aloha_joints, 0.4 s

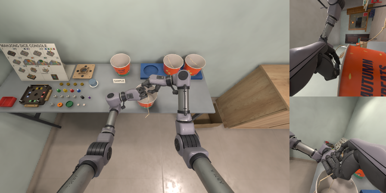R joints 36 -6 82 65 -96 -43, 565 -6 1028, -17 56 -81, 31 81 50, 5, tips 15 32 108, 22 61 110, 5 44 74, -11 40 66, -27 37 59. L joints 28 -3 45 -83 79 24, 593 -8 964, 61 -73 -32, 47 65 -60, 0, tips 14 -42 109, 21 -49 110, 5 -45 62, -12 -43 56, -28 -40 51. Torso joints 501. Base. Head 0 62. Camera 224 0 1596, 47 0 -88, 0 -100 0
[0.490, -0.048, 0.785, -1.442, 1.372, 0.417, 0.00, 0.014, -0.042, 0.109, 0.021, -0.049, 0.110, 0.005, -0.045, 0.062, -0.012, -0.043, 0.056, -0.028, -0.040, 0.051, 0.625, -0.097, 1.430, 1.139, -1.675, -0.755, 0.05, 0.015, 0.032, 0.108, 0.022, 0.061, 0.110, 0.005, 0.044, 0.074, -0.011, 0.040, 0.066, -0.027, 0.037, 0.059, 0.501, 0.000, 0.000, 0.000, 0.001, 1.083]

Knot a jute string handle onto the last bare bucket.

[0.490, -0.048, 0.785, -1.442, 1.372, 0.416, 0.00, 0.016, -0.049, 0.105, 0.020, -0.042, 0.105, 0.005, -0.045, 0.063, -0.012, -0.043, 0.056, -0.027, -0.039, 0.052, 0.628, -0.093, 1.433, 1.145, -1.678, -0.750, 0.05, 0.016, 0.032, 0.109, 0.022, 0.061, 0.110, 0.005, 0.043, 0.074, -0.012, 0.040, 0.066, -0.027, 0.038, 0.059, 0.501, 0.000, 0.000, 0.000, 0.002, 1.083]
